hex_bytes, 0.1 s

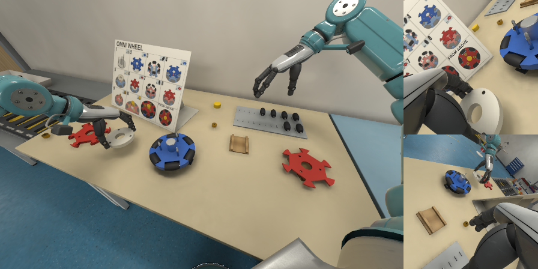R 244 216 423, 0 100 0, -100 0 -5, 96, tips 15 -10 124, 24 104 125, 6 104 126. L -278 320 321, 0 100 1, -51 1 -86, 81, tips 15 0 125, 24 -97 126, 6 -96 125. Base. Head -23 44. Camera 383, 0 70 72, 100 0 0

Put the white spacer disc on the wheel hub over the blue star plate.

8008008008008008000158008008008008008008008008008007FC6FD8008008004E8800800800800800800800800800800800800800800
